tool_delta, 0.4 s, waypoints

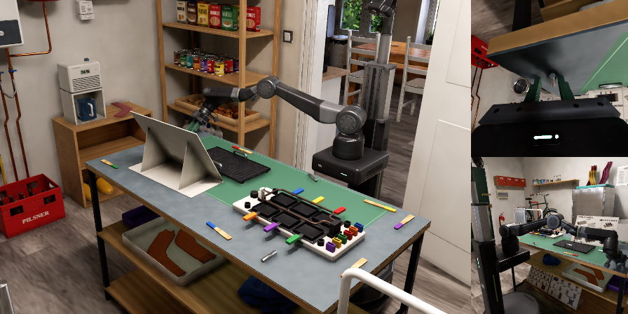R -242 859 2290, -59 71 -39, 55 0 -83, 34. Base. Camera 875, 0 40 92, 100 -1 0

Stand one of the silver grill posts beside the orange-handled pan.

R500500500500500500466 B500500500
